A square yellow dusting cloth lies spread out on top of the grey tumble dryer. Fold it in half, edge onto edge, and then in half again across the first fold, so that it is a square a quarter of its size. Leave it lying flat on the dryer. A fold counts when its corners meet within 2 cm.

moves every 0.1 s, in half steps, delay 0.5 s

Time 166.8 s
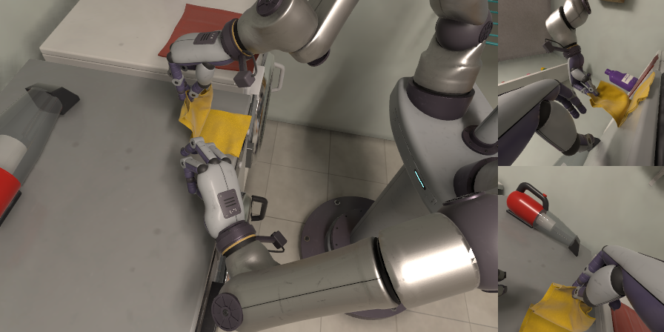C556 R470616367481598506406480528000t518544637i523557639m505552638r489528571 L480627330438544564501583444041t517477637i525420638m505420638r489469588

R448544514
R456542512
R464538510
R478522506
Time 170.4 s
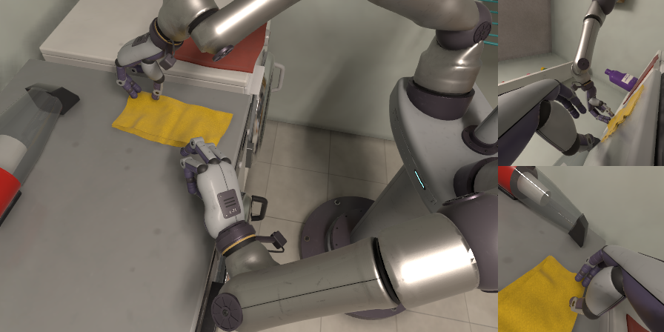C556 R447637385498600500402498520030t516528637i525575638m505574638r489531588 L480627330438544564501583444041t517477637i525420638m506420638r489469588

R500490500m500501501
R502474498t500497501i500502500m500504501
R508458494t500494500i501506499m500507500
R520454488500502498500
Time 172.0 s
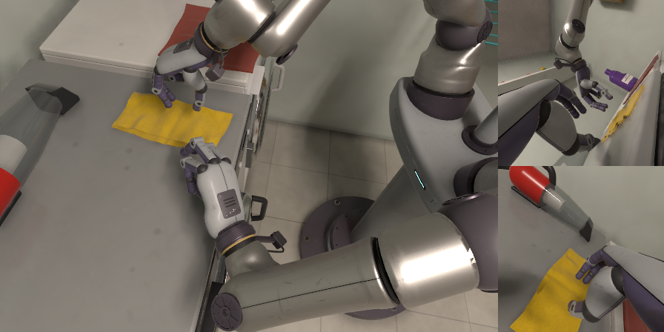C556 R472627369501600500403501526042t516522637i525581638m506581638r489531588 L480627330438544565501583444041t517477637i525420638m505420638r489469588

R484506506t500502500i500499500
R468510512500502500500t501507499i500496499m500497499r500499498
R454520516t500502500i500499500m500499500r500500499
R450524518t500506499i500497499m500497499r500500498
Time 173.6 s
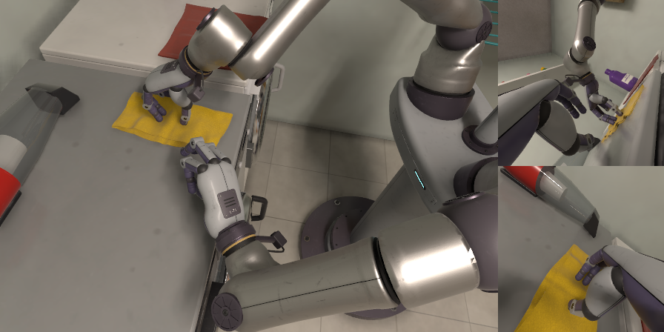C556 R463639372500600500404500527037t516524637i525578638m505578638r489531588 L480627330438544564501583444041t517477637i525420638m506420638r489469588

hold
Rt500505500i500495500m500495500
Rt500505500i500495500m500495500
Rt500505500i500495500m500496500
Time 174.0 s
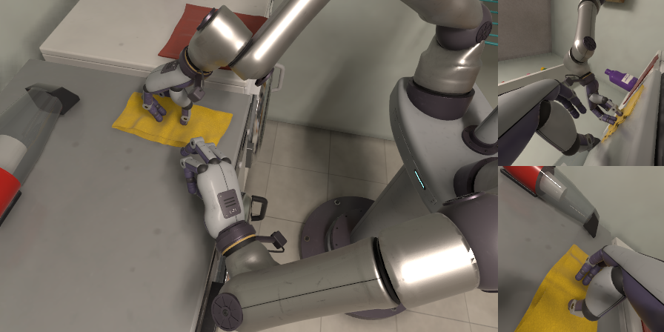C556 R463640372500600500404500527037t516525637i525577638m505577637r489531588 L480627330438544564501583444041t517477637i525420638m505420638r489469588

Rt500505500i500495500m500496501
Rt500506500i500495500m500496501
Rt500506500i500495500m500496500
Rt500506500i500495500m500495500
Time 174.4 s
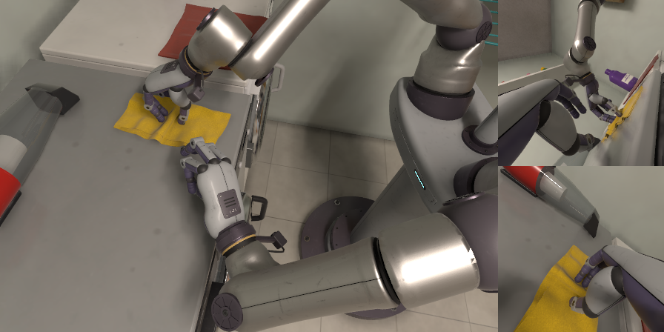C556 R463639371500600500404500527024t516530637i524571638m505571637r489531588 L480627330438544564501583444041t517477637i525420638m505420638r489469588

Rt500507499i500495500m500495500
Rt501507499i500495500m500496500
Rt501502499i499494499m500495500
Ri499493499m500495500
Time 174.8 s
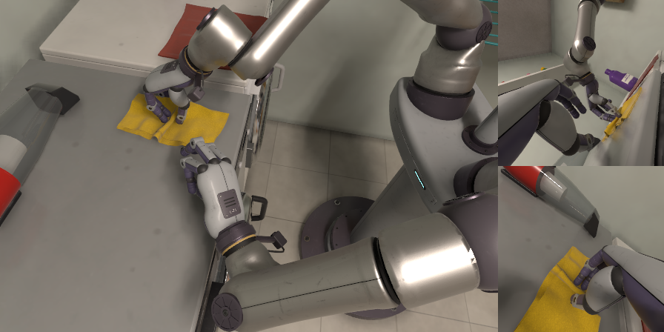C556 R463639371501600500404501527013t516536637i524565638m505565638r489531588 L480627330438544564501583444041t517477637i525420638m505420638r489469588

Ri500499500m500495500
Ri500499500m500500499
Rt501517495i499492497m500494497r500499497
Rt503531487i499485493m500487492r500498495
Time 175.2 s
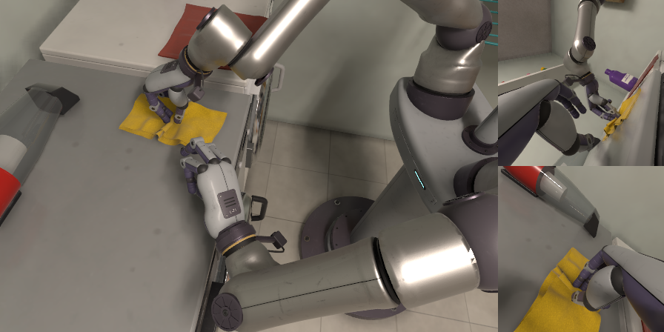C556 R463639371501600500404501527006t516539637i523561638m505561638r489531588 L480627330438544564501583444041t517477637i525420638m506420638r489469588

Rt505539480i498480490m500482489r500498495
Rr500499495
Rr500499495
Rr500499495
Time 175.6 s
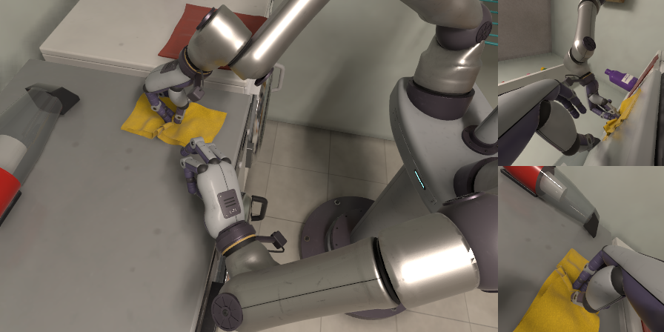C556 R463639372500600500404500527004t517538637i523558638m506558637r489531588 L480627330438544564501583444041t517477637i525420638m506420638r489469588

Rt504538481m500483490r500499495
R502508500i498479490r500499495
R502496500r500499495
R504480500500500498500t504539481r500500495
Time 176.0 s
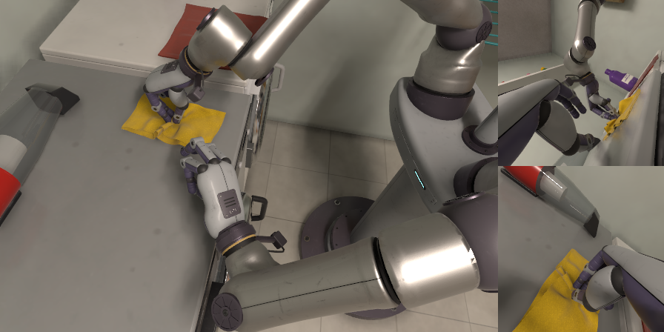C556 R463640372501600500404501527000t518541636i523557638m506555636r489529581 L480627330438544564501583444041t517477637i525420638m506420638r489469588

R508462498t504539480i498478490
R514448494500500498500m500483490r500501497
R526440492498500496500
R536434490498500494500i498477489
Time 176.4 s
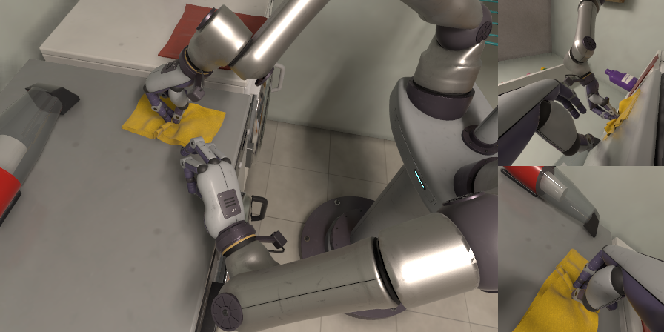C556 R463639372501600500404501527000t518542636i523557638m506555636r489527574 L480627330438544564501583444041t517477637i525420638m505420638r489469588

R548434486500500494500t504540479m500483489
R558434483498500494500
R564444483498500492500
R570450481
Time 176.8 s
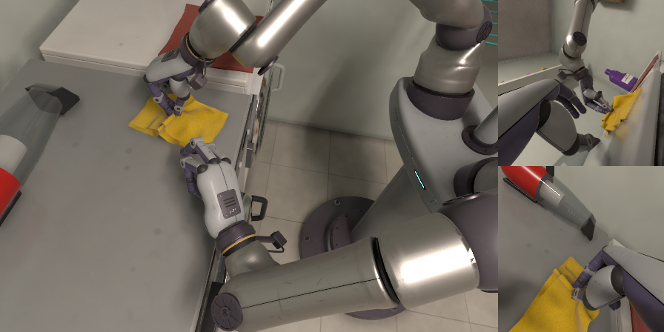C556 R466631371502600499404502527000t518542637i523557638m506555637r489528571 L480627330438544565501583444041t517477637i525420638m505420638r489469588

R566462481500500494500
R556476487500500494500
R544488488
R532492492
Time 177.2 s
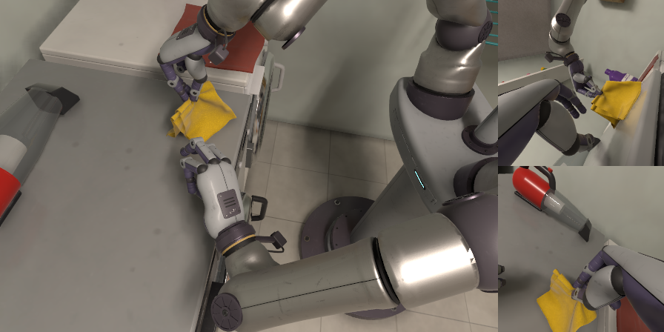C556 R478615367507600498404507527000t518542637i523557638m506554637r489528570 L480627331438544565501583444041t517477637i525420638m505420638r489469588

R516498494
hold
R500502500
hold
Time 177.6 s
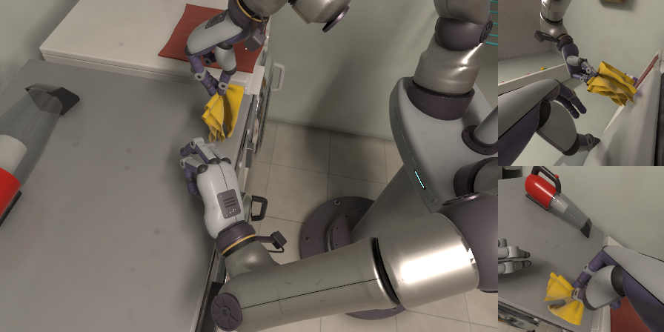C556 R491609364509600498404510527000t518542637i523557638m506554637r489528570 L480627330438544565501583444041t517477637i525420638m505420638r489469588

hold
hold
hold
hold
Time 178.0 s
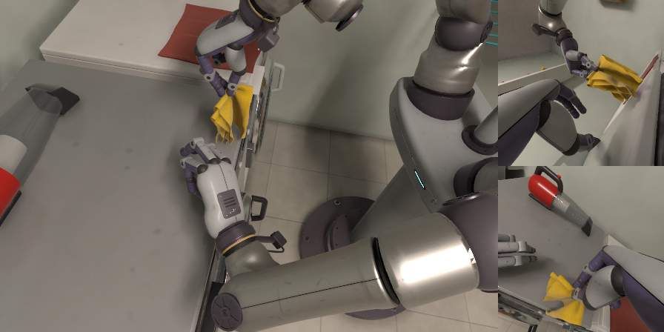C556 R493609363510600498404510527000t518542637i523557638m506554637r489528570 L480627330438544564501583444041t517477637i525420638m505420638r489469588

hold
hold
hold
hold
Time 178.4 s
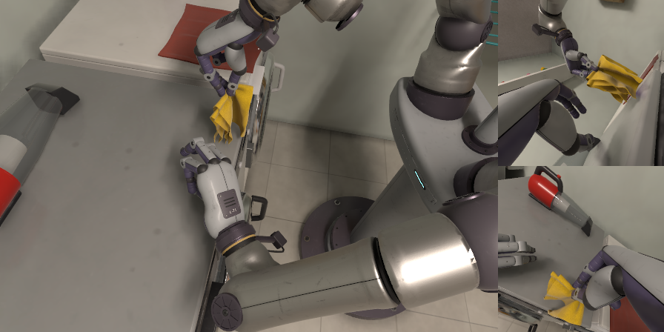C556 R493609363510599498404510527000t518542637i523557638m505554637r489528570 L480627330438544564501583444041t517477637i525420638m506420638r489469588

hold
hold
hold
hold
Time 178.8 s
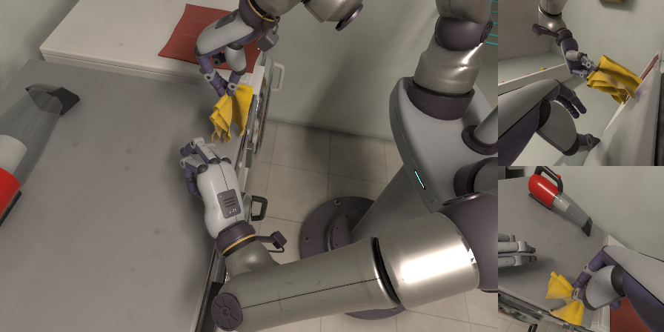C556 R493609363510599498404510527000t518542637i523557638m505554637r489528570 L480627330438544564501583444041t517477637i525420638m505420638r489469588

hold
hold
hold
hold
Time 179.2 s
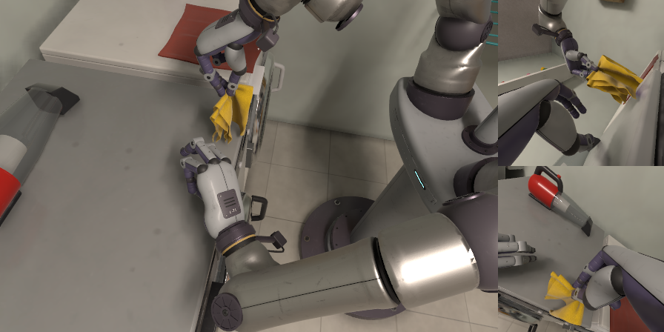C556 R493609363510599498404510527000t518542637i523557638m505554637r489528570 L480627330438544564501583444041t517477637i525420638m506420638r489469588

hold
hold
hold
hold
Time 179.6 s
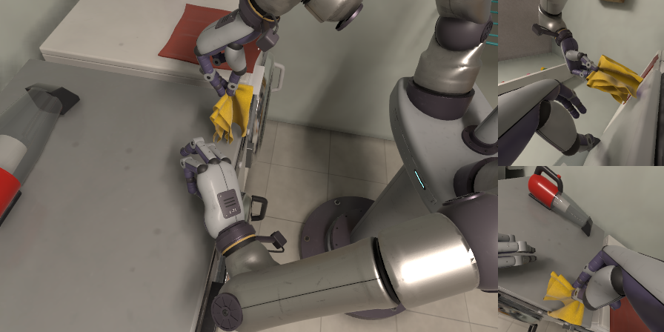C556 R493609363510599498404510527000t518542637i523557638m505554637r489528570 L480627330438544564501583444041t517477637i525420638m506420638r489469588

hold
hold
hold
hold
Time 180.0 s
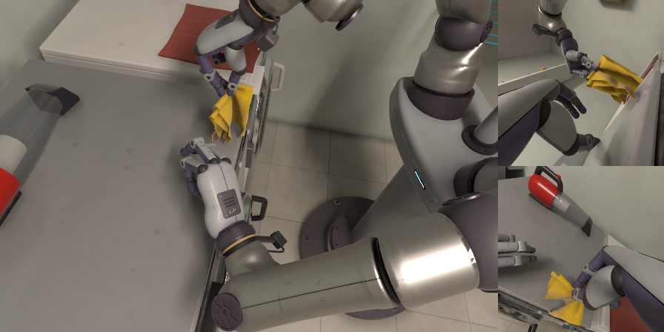C556 R493609363510599498404510527000t518542637i523557638m505554637r489528570 L480627330438544564501583444041t517477637i525420638m505420638r489469588

hold
hold
hold
hold
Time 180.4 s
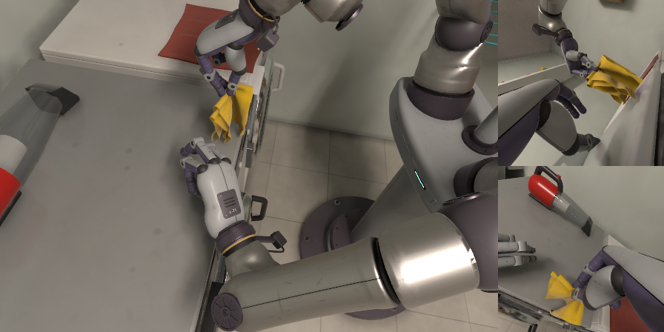C556 R493609363510599498404510527000t518542637i523557638m506554637r489528570 L480627330438544564501583444041t517477637i525420638m506420638r489469588

hold
hold
hold
hold
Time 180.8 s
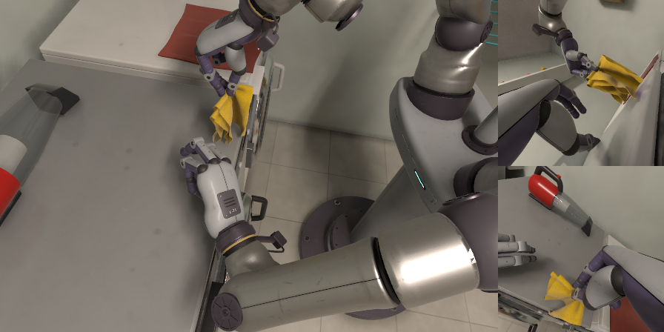C556 R493609363510599498404510527000t518542637i523557638m505554637r489528570 L480627330438544564501583444041t517477637i525420638m505420638r489469588

hold
hold
hold
hold
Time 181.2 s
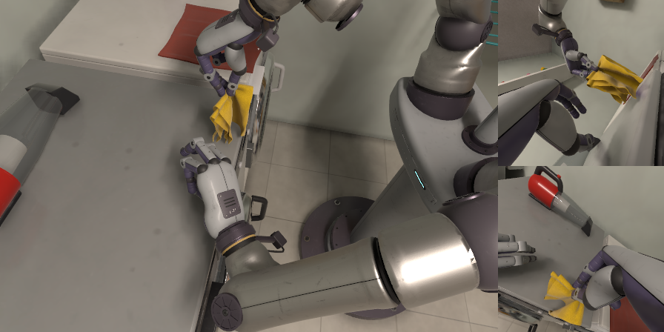C556 R493609363510599498404510527000t518542637i523557638m506554637r489528570 L480627330438544564501583444041t517477637i525420638m505420638r489469588

hold
hold
hold
hold
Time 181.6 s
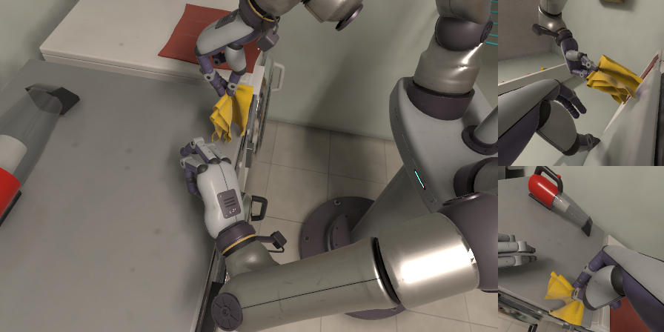C556 R493609363510599498404510527000t518542637i523557638m505554637r489528570 L480627330438544564501583444041t517477637i525420638m505420638r489469588

hold
hold
hold
hold
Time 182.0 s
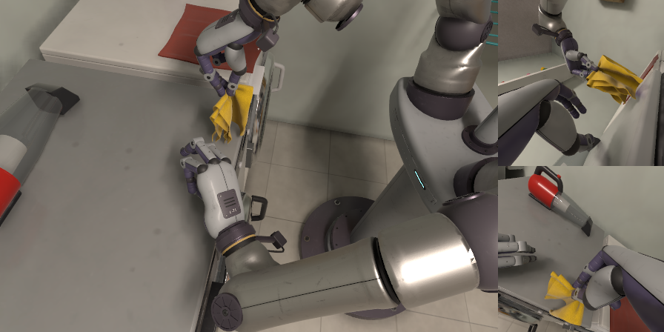C556 R493609363510599498404510527000t518542637i523557638m506554637r489528570 L480627330438544564501583444041t517477637i525420638m506420638r489469588

hold
hold
hold
R494504502496500486500
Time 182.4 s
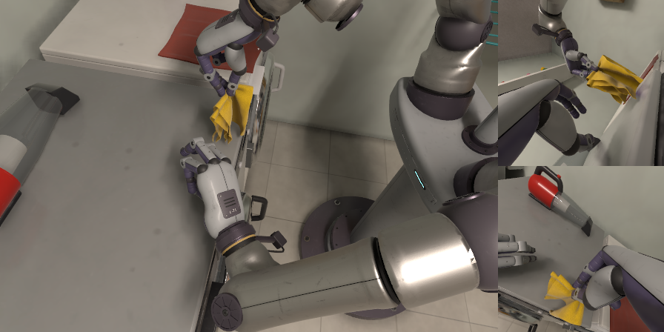C556 R493609363510599498404510527000t518542637i523557638m506554637r489528570 L480627330438544564501583444041t517477637i525420638m506420638r489469588

R488510504492500474500
R482518504490500468500
R478524504490500470500
R468532508494500478500
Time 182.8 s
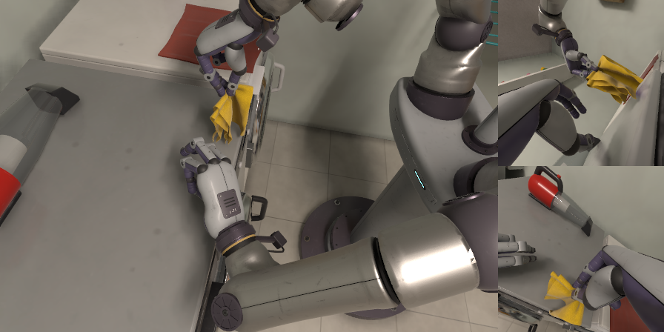C556 R493609363510599498404510527000t518542637i523557638m505554637r489528570 L480627330438544564501583444041t517477637i525420638m505420638r489469588

R462532510496500486500
R458534512
R454538514
R454536512500500502500
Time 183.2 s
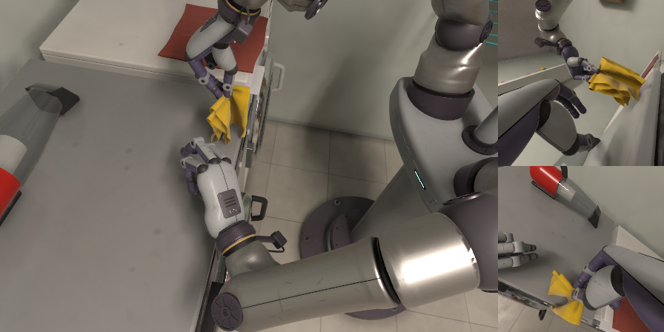C556 R491612364528596492408529526000t518542637i523557638m506554637r489528570 L480627330438544564501583444041t517477637i525420638m506420638r489469588

R460530510502500504500
R476518506
R492506504500500502500
hold
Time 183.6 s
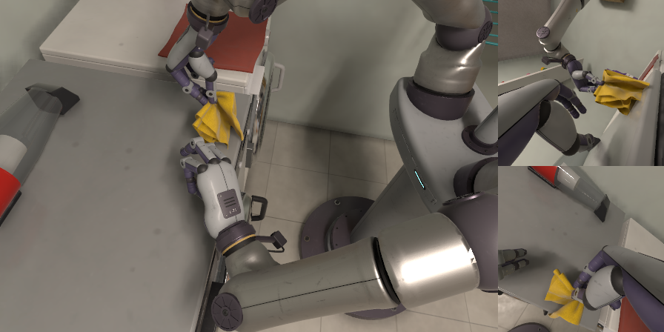C556 R482620366536593490411538525000t518542637i523557638m506554636r489528570 L480627330438544564501583444041t517477637i525420638m505420638r489469588

R500498500
hold
hold
hold
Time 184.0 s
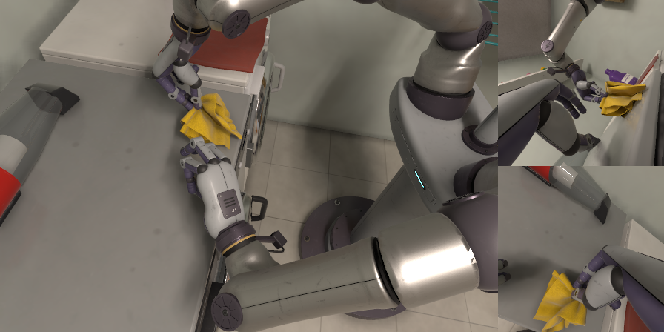C556 R476624368535593490410536525000t518542637i523557638m505554637r489528570 L480627330438544564501583444041t517477637i525420638m505420638r489469588

hold
hold
hold
hold
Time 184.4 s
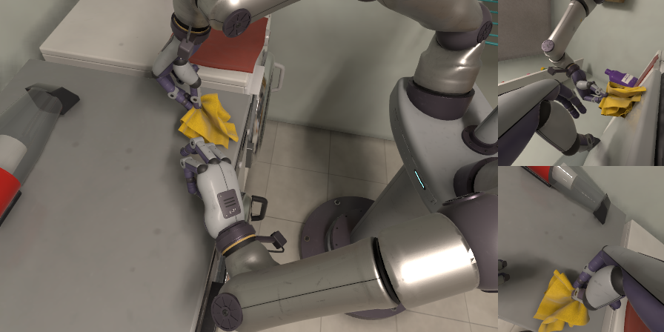C556 R476624368535593490410536525000t518542637i523557638m506554636r489528570 L480627330438544564501583444041t517477637i525420638m505420638r489469588

hold
hold
hold
hold
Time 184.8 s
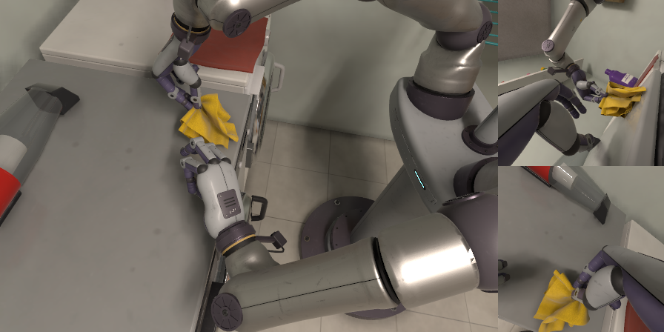C556 R476624368535593490410536525000t518542637i523557638m506554636r489528570 L480627330438544564501583444041t517477637i525420638m505420638r489469588

hold
hold
hold
hold
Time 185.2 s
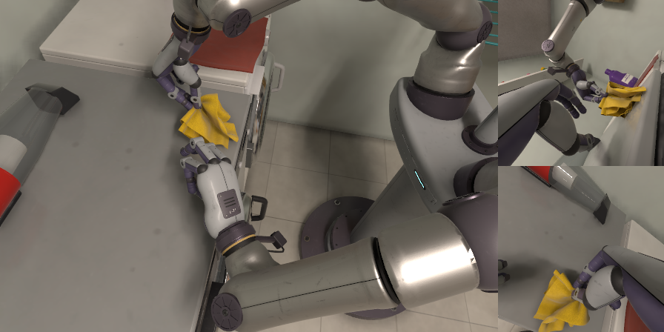C556 R476624368535593490410536525000t518542637i523557638m505554636r489528570 L480627330438544564501583444041t517477637i525420638m506420638r489469588

hold
hold
hold
hold
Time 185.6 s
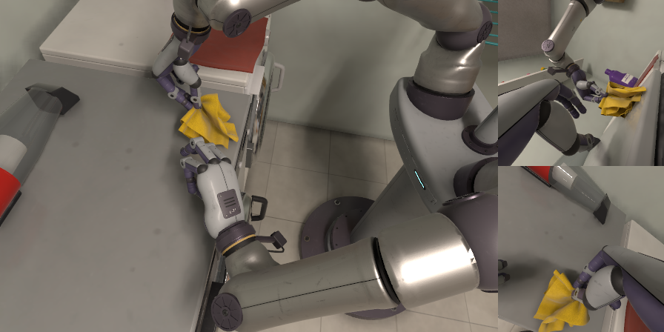C556 R476624368535593490410536525000t518542637i523557638m505554636r489528570 L480627330438544564501583444041t517477637i525420638m506420638r489469588

hold
hold
hold
hold
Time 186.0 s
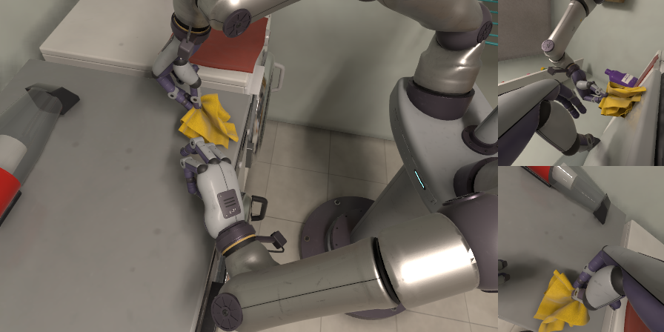C556 R476624368535593490410536525000t518542637i523557638m506554636r489528570 L480627330438544564501583444041t517477637i525420638m505420638r489469588

hold
hold
hold
hold
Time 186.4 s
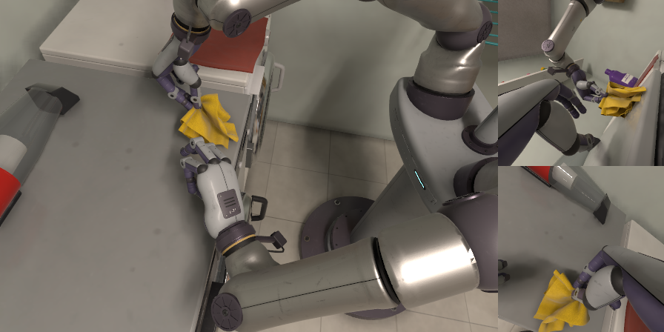C556 R476624368535593490410536525000t518542637i523557638m506554636r489528570 L480627330438544564501583444041t517477637i525420638m506420638r489469588

hold
hold
hold
hold
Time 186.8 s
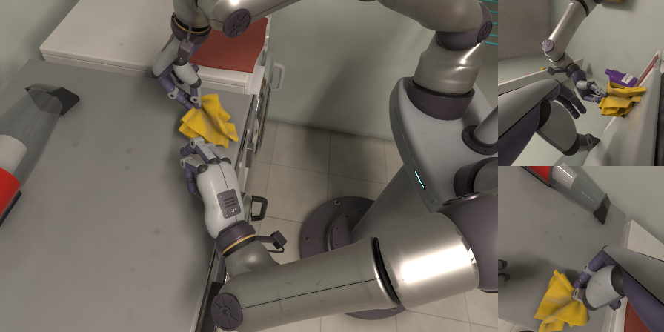C556 R476624368535593490410536525000t518542637i523557638m505554636r489528570 L480627330438544564501583444041t517477637i525420638m506420638r489469588

hold
hold
hold
hold
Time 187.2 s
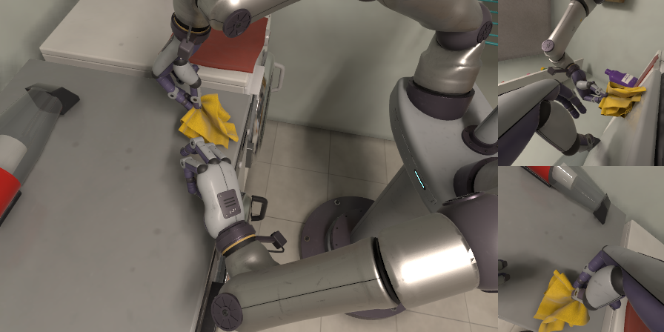C556 R476624368535593490410536525000t518542637i523557638m506554636r489528570 L480627330438544564501583444041t517477637i525420638m506420638r489469588

hold
hold
hold
hold
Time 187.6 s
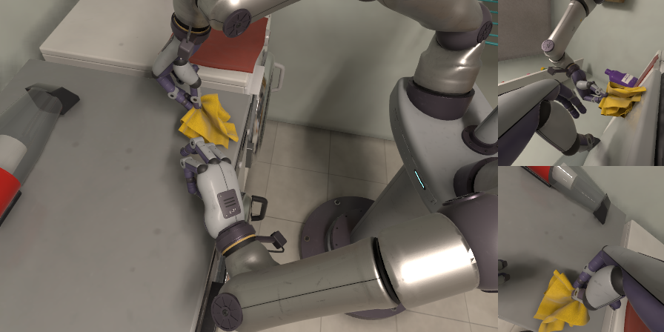C556 R476624368535593490410536525000t518542637i523557638m505554636r489528570 L480627330438544564501583444041t517477637i525420638m505420638r489469588

hold
hold
hold
hold
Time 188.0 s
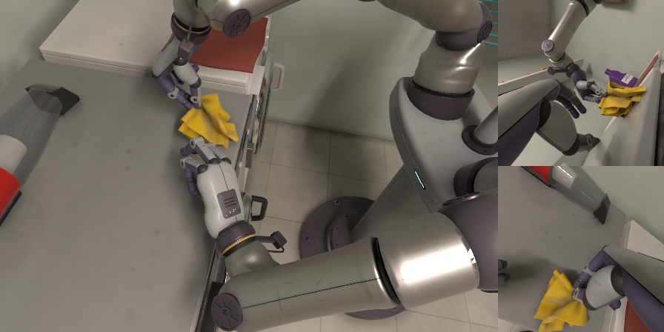C556 R476624368535593490410536525000t518542637i523557638m505554636r489528570 L480627330438544564501583444041t517477637i525420638m506420638r489469588

hold
hold
hold
hold
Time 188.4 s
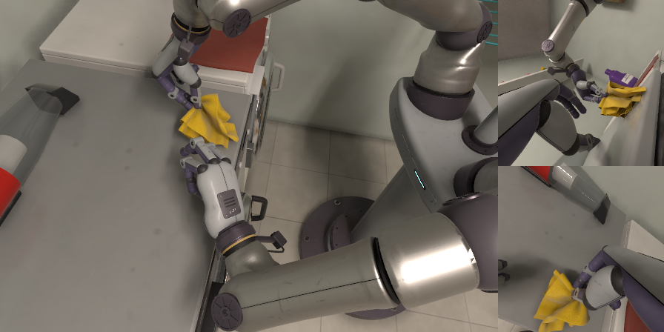C556 R476624368535593490410536525000t518542637i523557638m506554636r489528570 L480627330438544564501583444041t517477637i525420638m506420638r489469588

hold
hold
hold
hold
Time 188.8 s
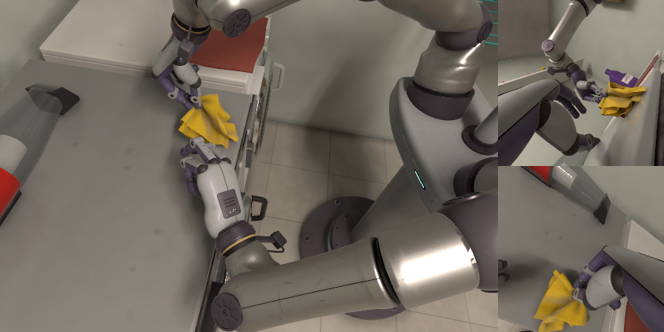C556 R476624368535593490410536525000t518542637i523557638m505554636r489528570 L480627330438544564501583444041t517477637i525420638m505420638r489469588

hold
hold
hold
hold
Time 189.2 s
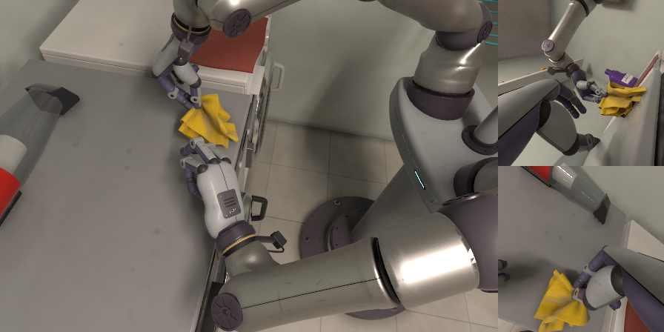C556 R476624368535593490410536525000t518542637i523557638m505554636r489528570 L480627330438544564501583444041t517477637i525420638m506420638r489469588

hold
hold
hold
hold
